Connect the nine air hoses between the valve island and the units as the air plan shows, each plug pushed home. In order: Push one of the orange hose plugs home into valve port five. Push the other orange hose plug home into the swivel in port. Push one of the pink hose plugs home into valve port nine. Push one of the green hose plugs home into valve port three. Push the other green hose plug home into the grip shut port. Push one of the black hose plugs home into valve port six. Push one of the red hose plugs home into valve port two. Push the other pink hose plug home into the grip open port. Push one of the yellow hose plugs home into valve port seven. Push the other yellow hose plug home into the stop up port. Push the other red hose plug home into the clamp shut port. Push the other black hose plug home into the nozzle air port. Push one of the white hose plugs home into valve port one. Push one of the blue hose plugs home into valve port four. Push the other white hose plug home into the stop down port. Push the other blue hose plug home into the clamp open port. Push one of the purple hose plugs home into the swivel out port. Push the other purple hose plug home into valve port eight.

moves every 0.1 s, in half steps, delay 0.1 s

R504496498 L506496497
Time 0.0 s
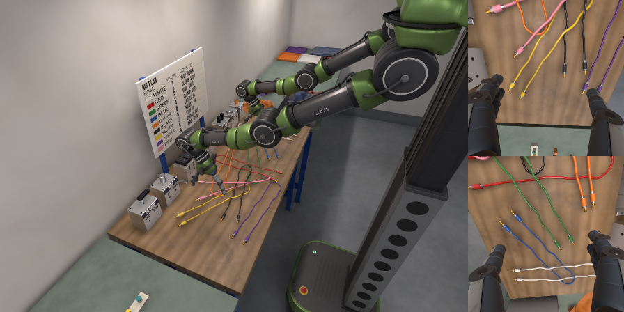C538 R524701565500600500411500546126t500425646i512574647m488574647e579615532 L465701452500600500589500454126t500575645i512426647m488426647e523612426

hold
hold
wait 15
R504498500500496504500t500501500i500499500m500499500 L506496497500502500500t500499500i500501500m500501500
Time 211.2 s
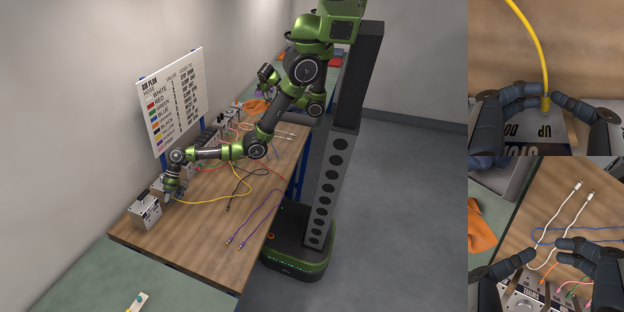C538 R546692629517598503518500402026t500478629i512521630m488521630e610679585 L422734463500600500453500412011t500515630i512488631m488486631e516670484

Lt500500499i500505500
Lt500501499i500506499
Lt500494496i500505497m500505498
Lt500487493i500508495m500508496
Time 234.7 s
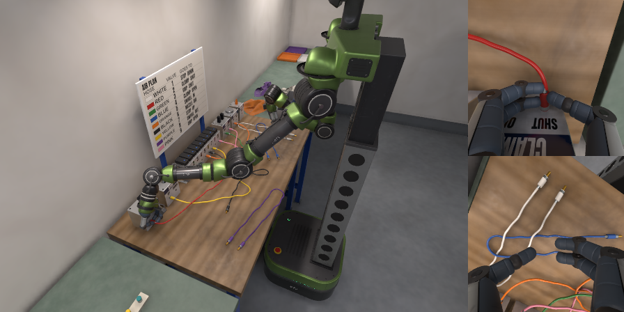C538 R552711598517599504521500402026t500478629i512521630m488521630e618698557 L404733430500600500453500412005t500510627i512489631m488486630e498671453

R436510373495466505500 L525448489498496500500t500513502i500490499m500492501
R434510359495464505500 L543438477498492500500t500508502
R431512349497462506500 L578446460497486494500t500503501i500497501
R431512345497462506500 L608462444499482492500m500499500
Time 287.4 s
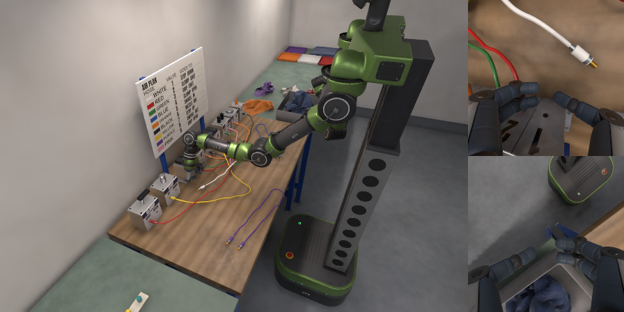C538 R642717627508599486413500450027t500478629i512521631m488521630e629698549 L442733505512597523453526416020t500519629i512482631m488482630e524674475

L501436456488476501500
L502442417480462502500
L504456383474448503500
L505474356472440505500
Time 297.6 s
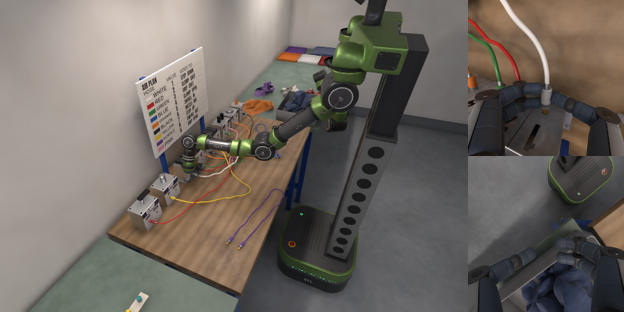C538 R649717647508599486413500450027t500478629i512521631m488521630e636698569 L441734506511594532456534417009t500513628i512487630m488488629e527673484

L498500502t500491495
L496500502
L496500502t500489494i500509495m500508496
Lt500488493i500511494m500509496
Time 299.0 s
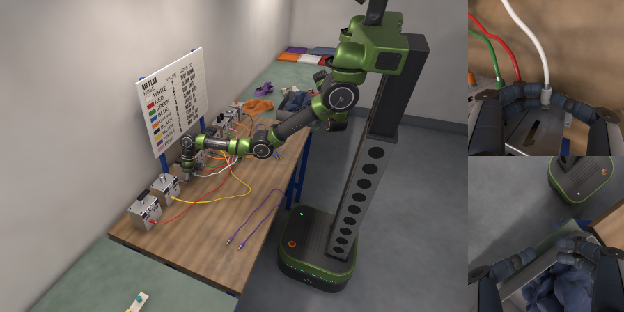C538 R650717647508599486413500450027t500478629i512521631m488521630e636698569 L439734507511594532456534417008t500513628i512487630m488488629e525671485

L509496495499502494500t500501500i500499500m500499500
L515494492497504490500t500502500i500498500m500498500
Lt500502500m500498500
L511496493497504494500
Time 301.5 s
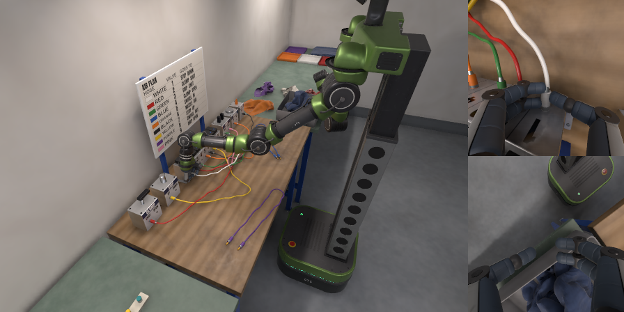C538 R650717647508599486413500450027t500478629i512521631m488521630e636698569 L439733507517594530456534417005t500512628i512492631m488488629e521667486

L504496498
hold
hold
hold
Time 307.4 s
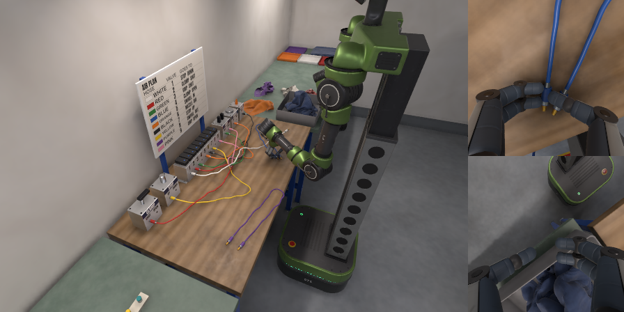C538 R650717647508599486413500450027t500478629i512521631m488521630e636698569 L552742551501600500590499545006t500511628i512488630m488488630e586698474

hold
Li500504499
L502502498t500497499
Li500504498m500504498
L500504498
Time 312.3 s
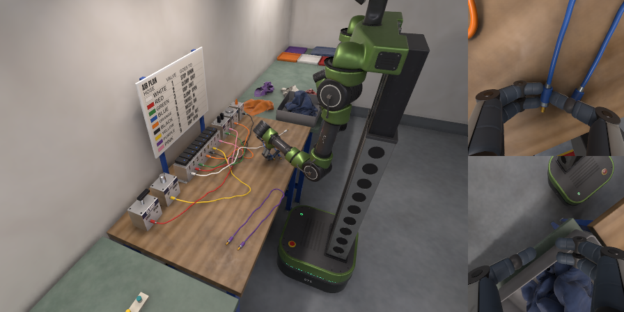C538 R649717647508599486413500450027t500478629i512521631m488521630e636698569 L547739548503600503589496545008t500512627i512488630m488487630e586698474

L473372495535512542500
L452404486531526555500t500489494i500510494m500511494
L431444476522540568500
L410476471511556577500
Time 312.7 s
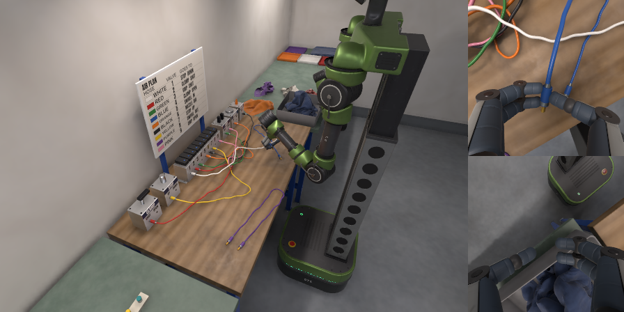C538 R650717647508599486413500450027t500478629i512521631m488521630e636698569 L543720548484596521591507540008t500512627i512488630m488487630e589698471

L392492471500570585500
L381498470486582586500
L378500471474590586500
L378502471463594579500
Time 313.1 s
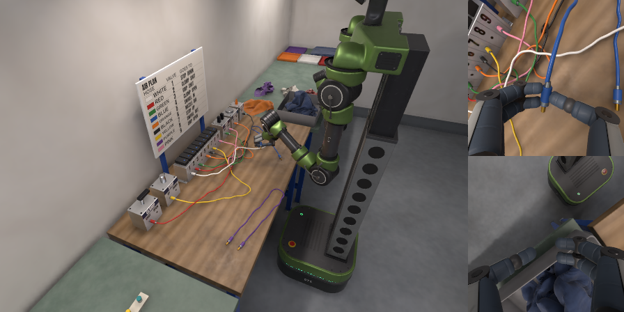C538 R650717647508599486413500450027t500478629i512521631m488521630e636698569 L526716544454581536588546509008t500512627i512488630m488487630e592698468

L375502469452596570500
L373502469443598559500
L373502469433598546500
L371500469427598533500
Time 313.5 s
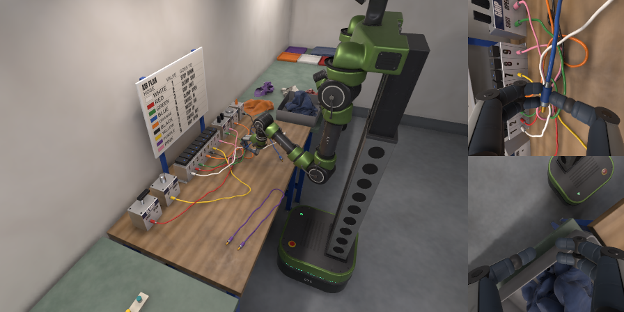C538 R650717647508599486413500450027t500478629i512521631m488521630e636698569 L506716540445569547554572456008t500512627i512488630m488487630e588698471

L370498472422598520500
L370496472420598502500
L372496473420596486500
L374504473426588473500t500490495i500511493
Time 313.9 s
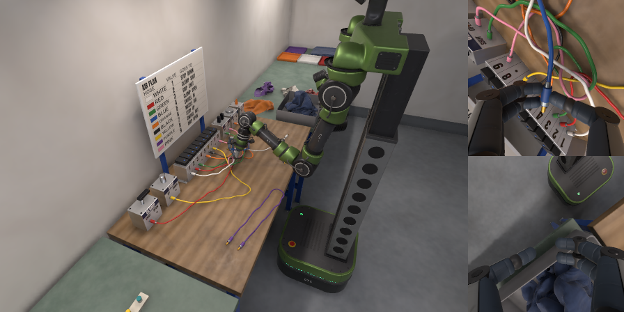C538 R649717647508599486413500450027t500478629i512521631m488521630e636698569 L485717536460581544507550414008t500512627i512488630m488487630e572696482

L378518475435580464500
L388540477449570464500
L405564483464560468500
L430572490479544476500
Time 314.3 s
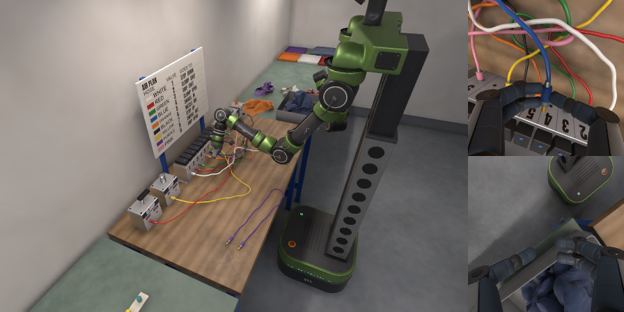C538 R649717647508599486413500450027t500478629i512521631m488521630e636698569 L466720532492597521470518406008t500512627i512488630m488487630e549685494

L458564499488526485500
L478544503
L492524503500506498500
hold
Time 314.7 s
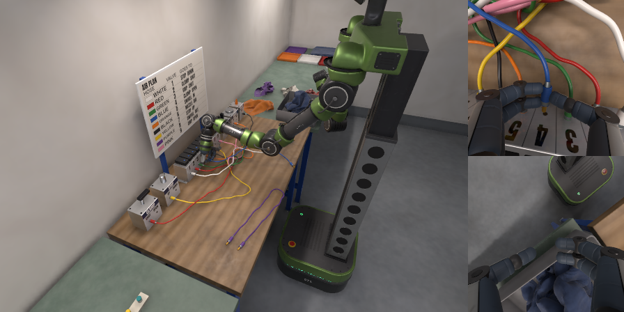C538 R649717647508599486413500450027t500478629i512521631m488521630e636698569 L458731531506599512454513412008t500512627i512488630m488488630e538678498

hold
hold
hold
hold
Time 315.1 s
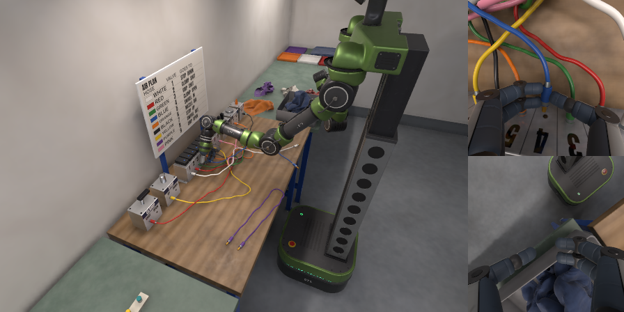C538 R650717647508599486413500450027t500478629i512521631m488521630e636698569 L457732531507599512453514413008t500512627i512488630m488488630e538678498

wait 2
L492502501500498500500
L482504504500496500500
L479504507
L481504506
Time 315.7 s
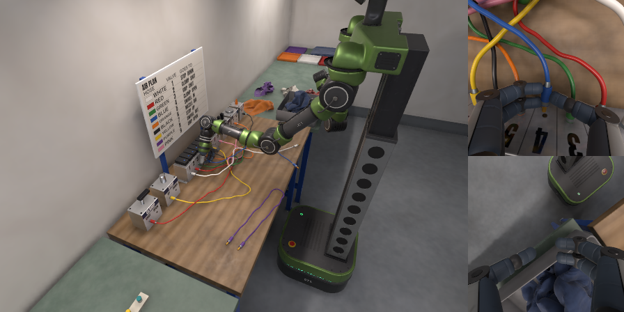C538 R650717647508599486413500450027t500478629i512521631m488521630e636698569 L456733532506599512454514412008t500512627i512488630m488488630e537677499

L485504506
L485502506
L483502506
L483502506
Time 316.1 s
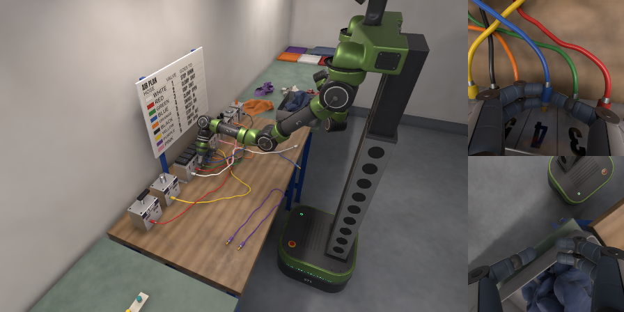C538 R650717647508599486413500450027t500478629i512521631m488521630e636698569 L453733533506599512455514412007t500512627i512488630m488488630e534674500

hold
L490500503
hold
hold
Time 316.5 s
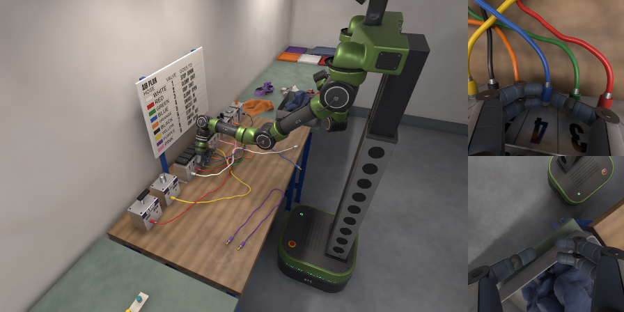C538 R650717647508599486413500450027t500478629i512521631m488521630e636698569 L451733533506599512455514412007t500512627i512488630m488488630e532672501

L496500500500500502500
hold
Lt500491496i500512493m500510494
L496500500500500500500
hold
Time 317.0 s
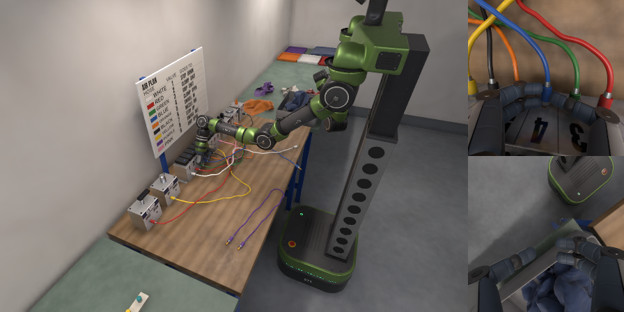C538 R650717647508599486413500450027t500478629i512521631m488521630e636698569 L451733534506599512455513412007t500512628i512488630m488488630e532672501

hold
hold
hold
hold
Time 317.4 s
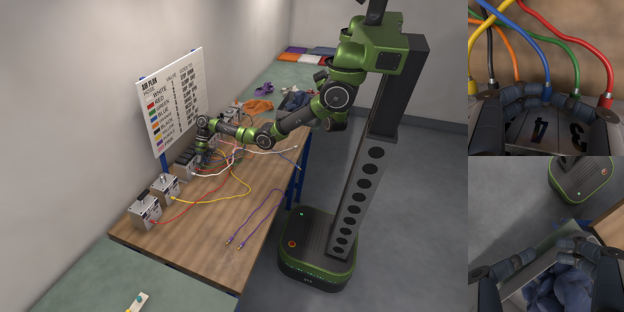C538 R650717647508599486413500450027t500478629i512521631m488521630e636698569 L451733534506599512455513412007t500513628i512488630m488488630e532672502

L500502498t500495498i500506497m500505497
L503502496t500500499i500501500m500501500
L511502493t500502500i500499500m500498500
L519502490t500503500i500498500m500497500
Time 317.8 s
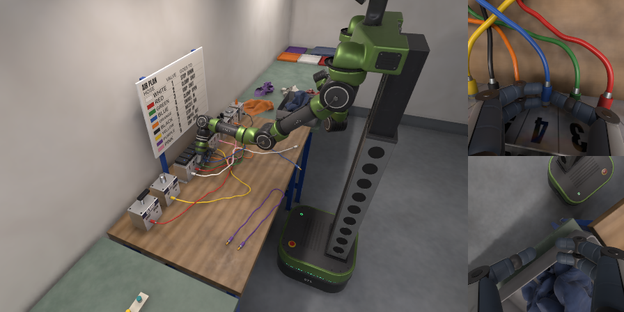C538 R650717647508599486413500450027t500478629i512521631m488521630e636698569 L451733534505599512455513412009t500513628i512487631m488488630e532672501

L519502490i500498499
Lt500502500m500498500
L509502493t500502500i500499499m500498500
hold
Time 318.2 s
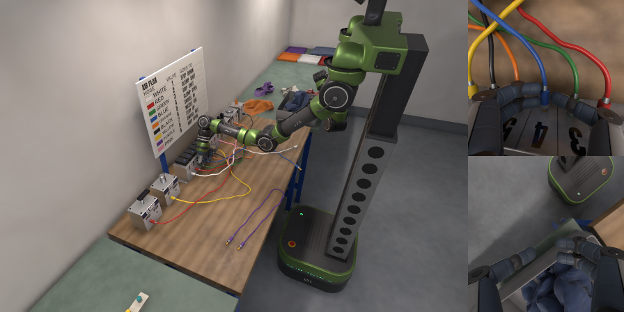C538 R650717647508599486413500450027t500478629i512521631m488521630e636698569 L453733533506599512455513412013t500515628i512485630m488485630e534674500

Lt500502501
Lm500499500
Lt500498503i500504501m500504501
Lt500498502
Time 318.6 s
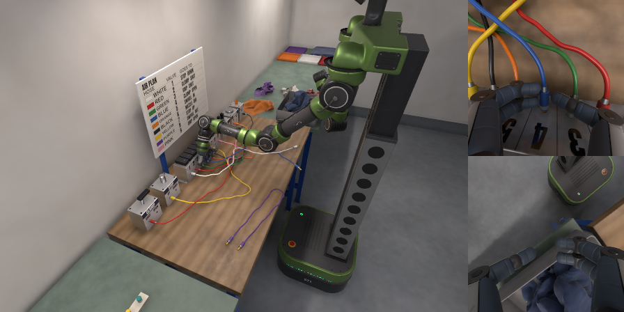C538 R650717647508599486413500450027t500478629i512521631m488521630e636698569 L454733532506599512455513412014t500515627i512484630m488484630e535674500

Lt500497502i500504501
Lt500496501i500505500m500499500
Lt500495500i500505500
Lt500499500i500505500
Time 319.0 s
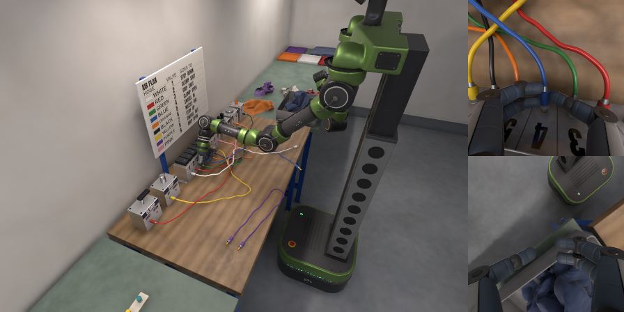C538 R650717647508599486413500450027t500478629i512521631m488521630e636698569 L454733532506599512455513412008t500512630i512489631m488486631e535674500

Lt500501500i500506500
Li500507499
Li500507499
L500502498t500499500i500503498
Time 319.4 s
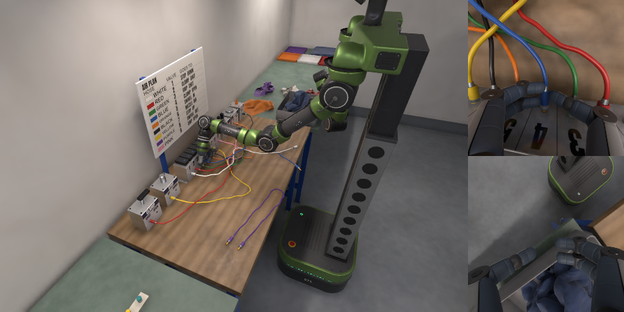C538 R650717647508599486413500450027t500478629i512521631m488521630e636698569 L454733532506599512455513412007t500512630i512491633m488485631e535674500

L494500501t500495497i500505496m500503498
L486500504
L479498509m500503499
L473496511
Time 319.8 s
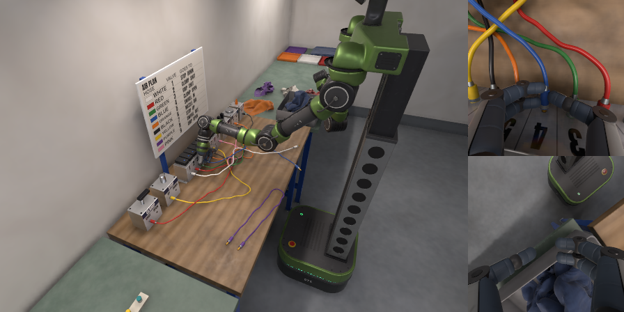C538 R650717647508599486413500450027t500478629i512521631m488521630e636698569 L453733533506599512455513412005t500511629i512491632m488486629e534674501

L471494512
hold
L479496507
L492498501t500496498i500507496m500503499
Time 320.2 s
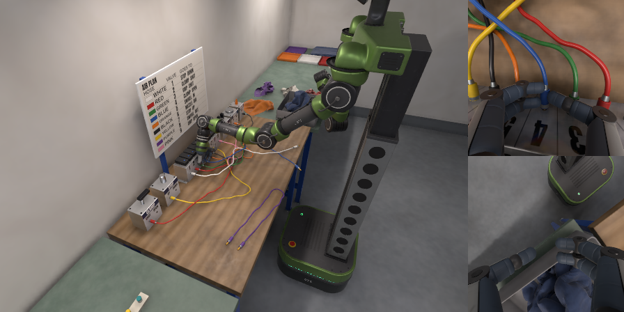C538 R650717647508599486413500450027t500478629i512521631m488521630e636698569 L453733533507599511455513412005t500510628i512490632m488486630e532671502

L498498498
Lt500495497i500508496
hold
L496498500t500494496i500509495m500504498
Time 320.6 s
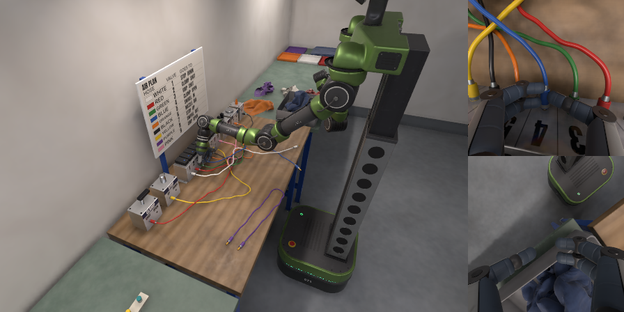C538 R650717647508599486413500450027t500478629i512521631m488521630e636698569 L453733533506599512455513412004t500510628i512491632m488487630e533673501

hold
Lt500493496m500505498
L494498501t500495498i500507497m500503499
L487496506t500498500i500505498m500501500
L479494509
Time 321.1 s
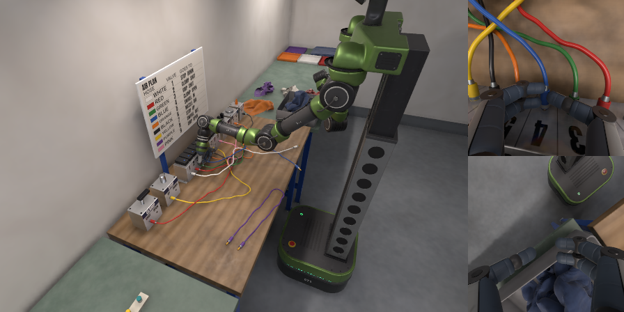C538 R650717647508599486413500450027t500478629i512521631m488521630e636698569 L453733533506599512455513412004t500509628i512491631m488487630e533673501

L477492509
hold
L483496506t500497498i500506497m500502499
hold
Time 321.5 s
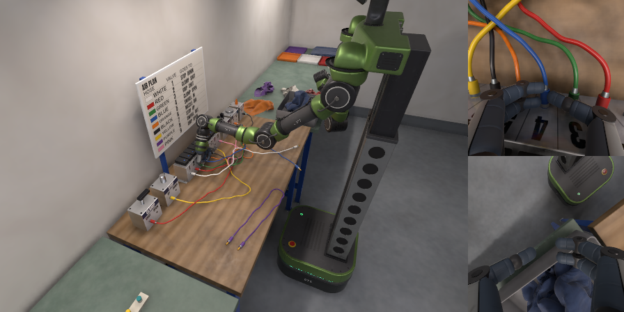C538 R650717647508599486413500450027t500478629i512521631m488521630e636698569 L452732533507599512455513412005t500510629i512490632m488487630e531671502

hold
L496496500
L504496498
L506496497t500496498i500507496m500503499
Lt500498499i500506497m500501499
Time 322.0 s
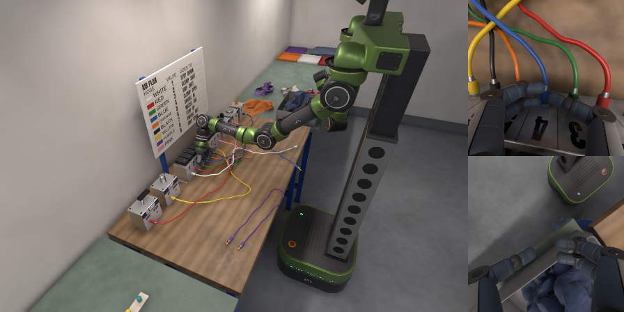C538 R650717647508599486413500450027t500478629i512521631m488521630e636698569 L452732533506599512455513412004t500510628i512491632m488487630e532672501

hold
hold
hold
hold
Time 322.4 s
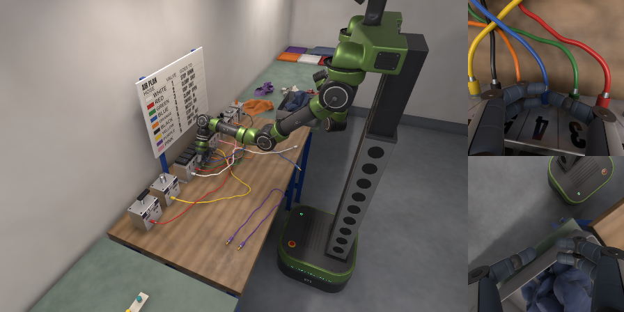C538 R649717647508599486413500450027t500478629i512521631m488521630e636698569 L452732533506599512455513412004t500510628i512491632m488487629e533673501

R515500520 Lt500499499i500504497
R528500547498500500500 L502496498t500503500i500499498m500498500
R548498583500500500500 L501484496t500507501i500493499m500496501
R559496606502500498500 L505468493500504502500t500508501i500492499m500495501
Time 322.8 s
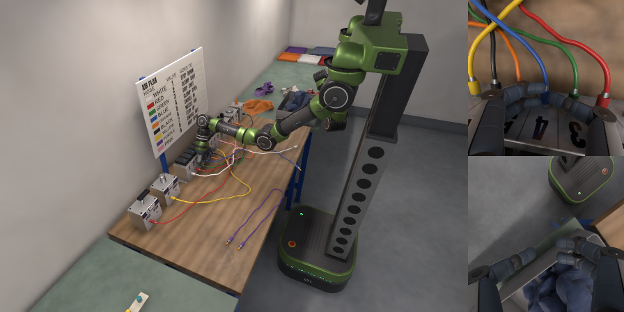C538 R651717650508599485413500450027t500478629i512521631m488521630e636698571 L452732533506599512455513412004t500510628i512491632m488487629e533673501

R559496604 L522450497500512502500t500507501i500492500
R551496584502500498500 L547442504498524502500t500503501
R533498552500500500500 L585452522498540500500i500498500
L621470536496554499500
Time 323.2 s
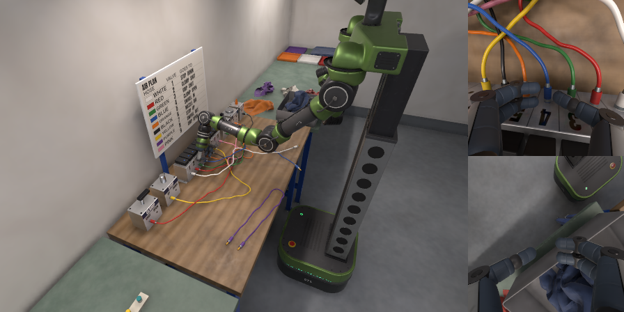C538 R660717666509599485413500450027t500478629i512521631m488521630e637697586 L455726533506599512450513414019t500518629i512483631m488483630e536676500

R507498507 L647488546494568499500
L662496553494578499500
L668500554496584502500
L670500554497586504500
